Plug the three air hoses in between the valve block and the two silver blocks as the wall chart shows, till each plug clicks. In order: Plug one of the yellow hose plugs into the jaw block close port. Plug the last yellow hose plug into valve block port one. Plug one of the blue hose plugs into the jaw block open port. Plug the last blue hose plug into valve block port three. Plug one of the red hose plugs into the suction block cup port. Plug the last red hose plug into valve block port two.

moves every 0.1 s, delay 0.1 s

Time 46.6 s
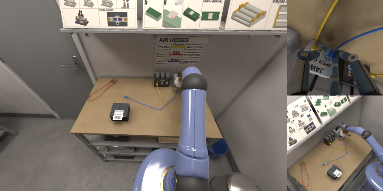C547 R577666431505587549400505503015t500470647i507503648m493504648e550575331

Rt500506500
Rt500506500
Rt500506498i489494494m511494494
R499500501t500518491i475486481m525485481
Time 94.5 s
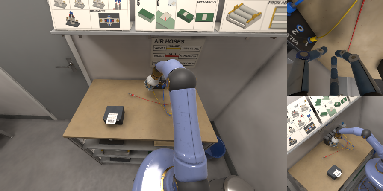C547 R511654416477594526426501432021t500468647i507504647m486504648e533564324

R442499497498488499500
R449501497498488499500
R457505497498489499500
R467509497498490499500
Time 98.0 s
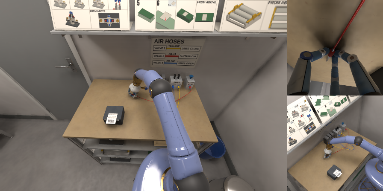C547 R479674414474596512456500410011t500474647i506502647m492503648e519584334

R500497499t500507497i489494493m512494492
R500493500t500509497i487494492m514493492
R501489500t500507497i489495493m512495493
R501487500t500505498i491496495m510496495e498494496
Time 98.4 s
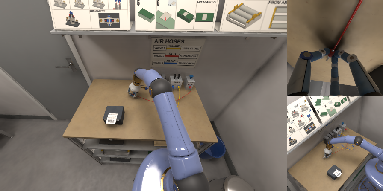C547 R479672414474596512456499410008t500476646i505501647m494502647e520583334

R500485500
R498486499
R499488499
R500490500
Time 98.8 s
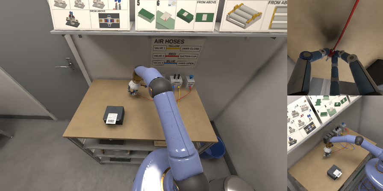C547 R479667414474596512456499410009t500475646i505501647m493502647e519581332

R500493501
hold
R500499500
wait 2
R500495500500502500500t500508497i487494492m514494492
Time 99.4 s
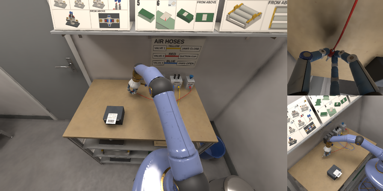C547 R479664414474596512456499410009t500475646i505501647m493502647e519580332

R501491500500504500500t500510496i485493490m515493490
R506485499500508500500m516493490
R513481498500513500500
R524479496501519500500i484492490m516492490
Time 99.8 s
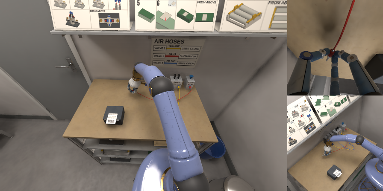C547 R480661414475596514450499413008t500476646i505501647m494502647e519577330

R534480496501523500500
R542484495500525500500t500512495i483491488m518491488
R547489494500527500500t500513495i481491487m520491487
R549497494500528500500t500514495i480490486m521490486e505481483
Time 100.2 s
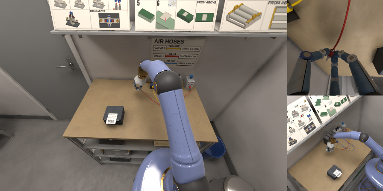C547 R495652412480595522425500434008t500476646i505501647m494501647e523565323

R549504494500528499500e502487487
R548511494500527499500e502492492
R547516495500526499500t500514494e501497497
R542519501500523499500e499504504
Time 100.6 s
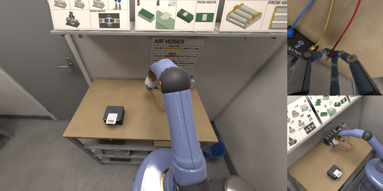C547 R517654408491595529405500470007t500476646i505501647m494501647e526559317

R534520508500520499500
R523518515500516499500t500511495i483492488m518492488
R514515519500512499500t500513494i481491486m519491486
R507512519501507499500i480490485m520490485
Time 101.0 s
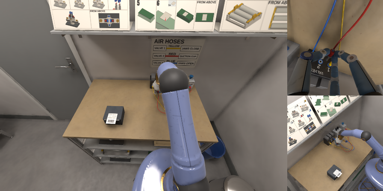C547 R532662411500595530400500501007t500477646i505501647m494502647e525563321

R503508516501504499500t500511495i483491488m518491488
R500504509t500513495i481490487m519491487
R499502504t500509497i485493491m515493491
R500500501
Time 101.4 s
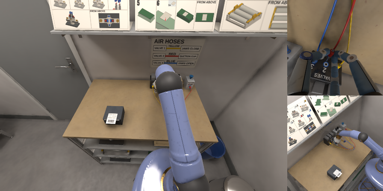C547 R534666417504595530400501508007t500476646i505501647m494501647e524569326

hold
Rm515493490
hold
R500499501
R498499504
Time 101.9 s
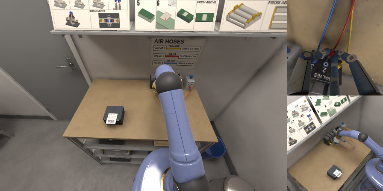C547 R534666417504595531400501508008t500476646i505501647m494502647e524569326

R497498506
R497498508
R498498509
R499499508501499500500
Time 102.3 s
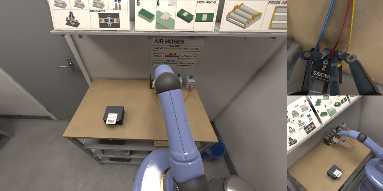C547 R533665420504595530400501508008t500476646i505501647m494501647e524571327

R500499507
R500500506
R500500507
R501500506
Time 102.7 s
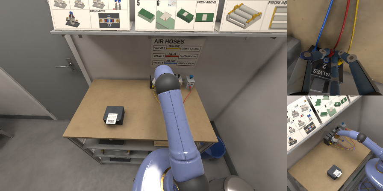C547 R533665423503595531400501507008t500476646i505501647m494501647e524574329

R501500506
R500500506
R500500506
R500499506
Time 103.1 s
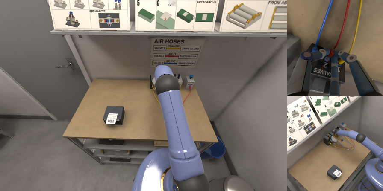C547 R533665426503595531400501507008t500476646i505501647m494501647e525576331

R500499506t500511496i483492489m517492489
Rt500513495i481491487m519491487
R500500502t500514494i480490485m520490486
hold
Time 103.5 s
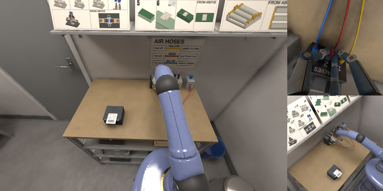C547 R533665427503595531400501507007t500476646i505501647m494501647e525578332

Rt500515494i479490485m521490486
Rt500496499i497500497m503500498
Rt500493499i502503500m499503500
Rt500494498
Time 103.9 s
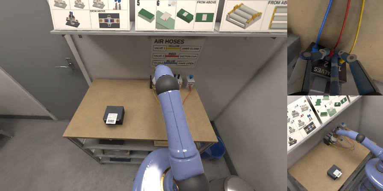C547 R533665428503595531400501507009t500474646i506501647m494501647e525578332

Rt500493499
Rt500496501
Rt500498502
hold
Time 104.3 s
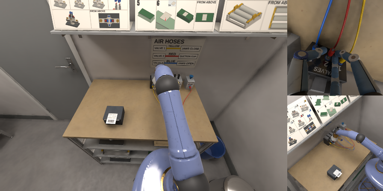C547 R533665428503595531400501507017t500467646i507504647m493504647e525578332

Rt500501501
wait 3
R500501499504499499500
R500502498509498498500
R500503496511497498500
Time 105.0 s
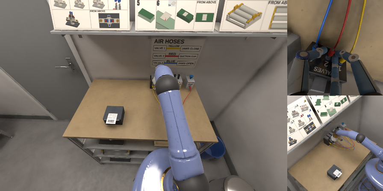C547 R533666428504594533400501507017t500468647i507504647m493504647e525577331

R500503496511496498500
R500502497509497498500
R500501497505499499500
R500501498502499499500
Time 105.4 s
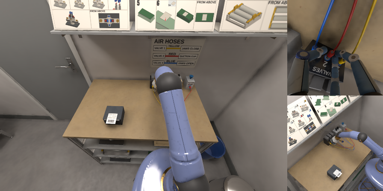C547 R533667427504588548400504502017t500468647i507504647m493504647e525571327

hold
R500500500500500500500
hold
Rt500503500i497499500m503498500
Rt500505500i496498500m504498500
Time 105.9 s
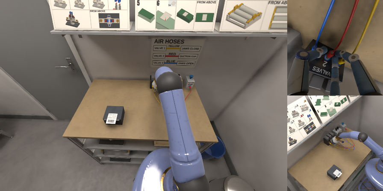C547 R533667427505587549400504502017t500468647i507504647m493504647e525570327

Rt500505500
Rt500505500
Rt500505500
Rt500505500m503499498
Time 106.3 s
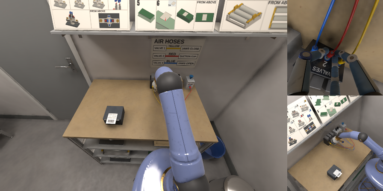C547 R533667427505587549400504502011t500474647i507502648m493503648e525570327

Rt500506497i489495493m512494493
R500500501t500518491i474486480m526486480
R500500502t500528483i464480464m537479464
R501500504t500530482i462480460m538479459
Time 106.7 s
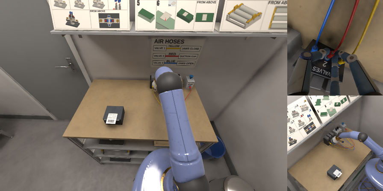C547 R533667427505587549400504502007t500477646i505501647m495502647e525570327

R501499506t500529483i462480461m538479460
R500499508m537479461
R500499509
R500499511
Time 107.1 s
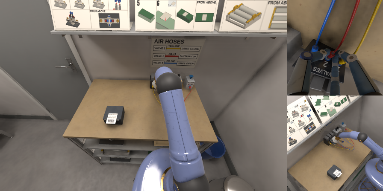C547 R533667429505587549400504502006t500478645i506500647m497502647e525571328

R500499511
R500499511
R500499510
R500498508
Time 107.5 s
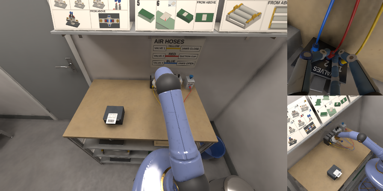C547 R533667431505587548400504502006t500478645i506500647m497502646e525574330

R500498508
R500498507
R500498505
R499498504
R499498503
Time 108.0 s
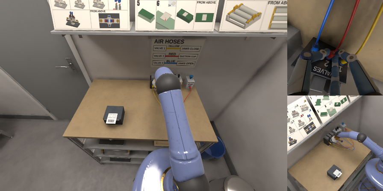C547 R533667431505587549400504502006t500478645i506500647m497502646e525574330

hold
hold
Rt500511494i474488480m523487480
Rt500484499i501504499m496502500
Rt500484499i501504500
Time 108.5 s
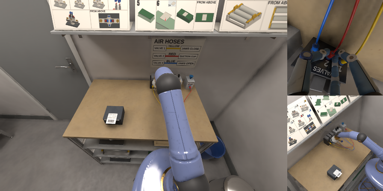C547 R533667431505587549400504502007t500476645i506500647m497501646e525573329

Rt500483499
Rt500495500m495503501
Rt500505501m493504502
Rt500516501m490504503
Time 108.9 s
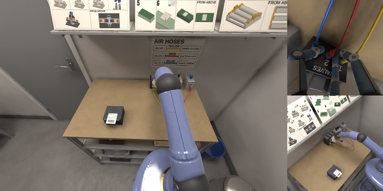C547 R533667431505587549400504502020t500461644i509504648m496503645e525573329

Rm487505505
Ri498500499m485504506
Rt500503500m483504506
Rm482503506
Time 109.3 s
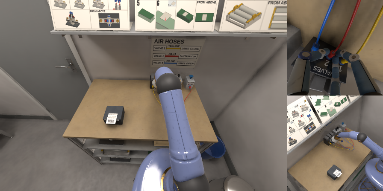C547 R533667431505587549400504501012t500475645i508504647m494505647e525573329

Rm482502506
Rm482501506
R499495500m482500505
R499489495m484499503
R499480487m487498501
R499474478m496499498
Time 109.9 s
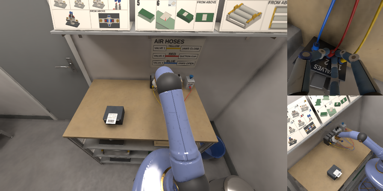C547 R533665429505587550400504501016t500475645i508504647m487504650e525571328

R498470467m504501497e495468469
R498467460e495466462
R497469458
R498474460
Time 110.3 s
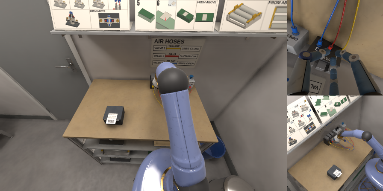C547 R532653416504586550400504501017t500476645i507504647m484504648e524558315

R500479467
R500484474
R500490483
R500494490
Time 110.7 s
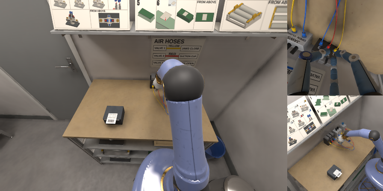C547 R532643402504586550400504502017t500476645i507504647m484504648e525548301

R500497495
R500499498
hold
hold
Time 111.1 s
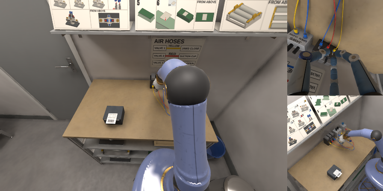C547 R532641399505587549400504502017t500476645i507504647m484504648e525546298

Rt500499502i514508500m494508499
Rt500493502i519511500m489511499
Rt500488501i522513500m485513499
Rt500484500i520512500m483511500
Rt500482500i518511500m483510500
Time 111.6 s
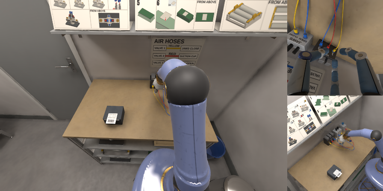C547 R532642399505587549400504502039t500470647i522513647m476513647e525546298

Rt500482500i518510500m483510500
Rt500482500i517510500m483510500
Rt500482500i517510500m483510500
Rt500482500i517510500m483510500
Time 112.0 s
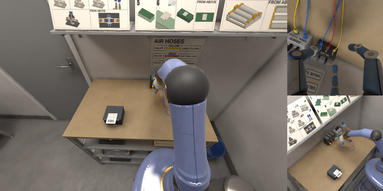C547 R532642399505587549400504502085t500449647i543525647m457525647e525546298

Rt500484500i517510499m483510499
Rt500482500i517509500m484510500
Ri512507499m488507499
hold
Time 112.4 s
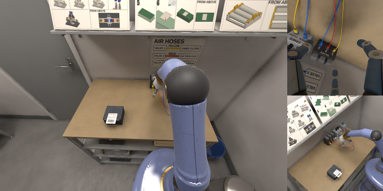C547 R532642399505587549400504502131t500427647i564537647m436537647e525546298

Rt500495500
Rt500498500
hold
hold
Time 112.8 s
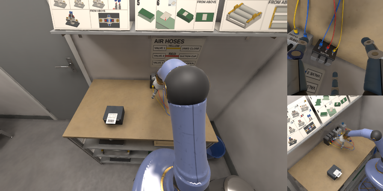C547 R532642399505587549400504502142t500417647i570541646m430541646e525546298

hold
hold
hold
hold
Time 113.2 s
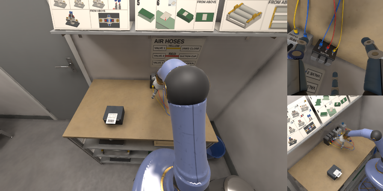C547 R532642399505587549400504502142t500418647i570541646m430541646e525546298

hold
hold
hold
hold
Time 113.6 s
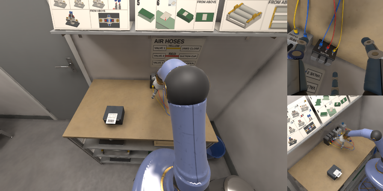C547 R532642399505587549400504502142t500418647i570541646m430541646e525546298

done
